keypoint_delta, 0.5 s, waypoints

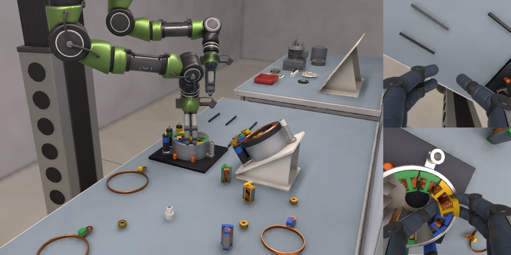R -2 488 1077, 2 95 -30, 2 -30 -95, 22, tips 0 -20 144, 12 19 146, -12 19 146. L 73 414 1381, 0 100 0, -2 0 -100, 26, tips 0 22 146, 12 -21 147, -12 -21 147. Base. Camera 1365, 0 38 92, 100 0 0

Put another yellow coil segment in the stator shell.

R500500500501501504501499495t500497500i500502500m500502500 L500500500500500505499500496t500500500i500500500m500500501 B500500500
